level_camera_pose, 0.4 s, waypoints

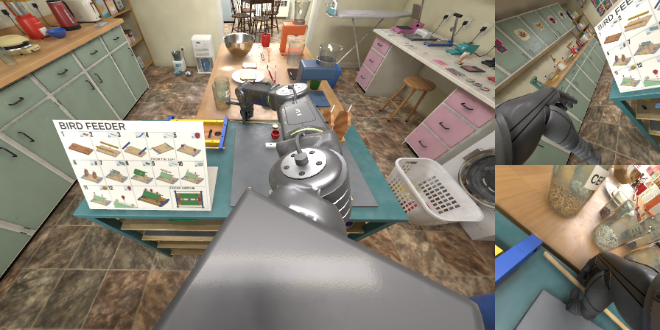R -16 548 707, -2 96 -27, 7 27 96, 8, tips 14 25 90, 14 54 92, 5 36 62, -9 34 55, -18 33 50. L -501 365 16, -18 97 18, 68 26 -68, 81, tips 13 10 103, 18 -89 104, 3 -90 105, -11 -90 102, -24 -88 86. Base. Head -60 52. Camera 551, 0 79 61, 100 0 0
R496637427498596473507527596008t500500500i500500500m500500500r500500500l500500500 L375591254482597518568526432081t500500500i500500500m500500500r500500500l500500500 B500500500 E500500

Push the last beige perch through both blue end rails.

R489637427500596473506527596008t500501499
